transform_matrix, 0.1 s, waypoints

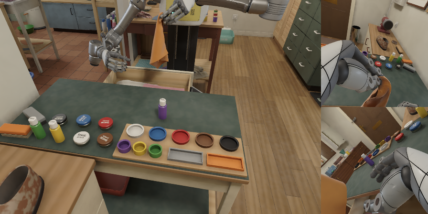R 573 -255 889, 0 99 -17, 100 -1 0, 48, tips 13 19 134, 25 83 135, 6 83 135, -11 84 131. L 573 -60 1116, 14 -78 -61, -99 -17 -1, 0, tips 19 -51 133, 27 -57 136, 6 -46 132, -11 -51 132. Base. Camera 1506 62 1376, -77 -11 -63, -15 99 0
right matrix: 0.005 1.000 0.004 0.573 0.170 -0.005 0.985 -0.255 0.985 -0.004 -0.170 0.889; gripper: 0.048; thumb: 0.013 0.019 0.134; index: 0.025 0.083 0.135; middle: 0.006 0.083 0.135; ring: -0.011 0.084 0.131
left matrix: 0.096 -0.986 0.136 0.573 -0.604 -0.167 -0.779 -0.060 0.791 -0.007 -0.612 1.116; gripper: 0.000; thumb: 0.019 -0.051 0.133; index: 0.027 -0.057 0.136; middle: 0.006 -0.046 0.132; ring: -0.011 -0.051 0.132
base: 0.000 0.000 0.000

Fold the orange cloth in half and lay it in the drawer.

right matrix: -0.002 1.000 0.000 0.573 0.176 0.000 0.984 -0.256 0.984 0.002 -0.176 0.890; gripper: 0.047; middle: 0.006 0.082 0.135
left matrix: 0.098 -0.985 0.141 0.572 -0.573 -0.172 -0.801 -0.060 0.813 -0.002 -0.582 1.116; thumb: 0.021 -0.078 0.119; index: 0.020 -0.036 0.127; middle: 0.006 -0.042 0.130; ring: -0.011 -0.052 0.132
base: 0.000 0.001 0.000
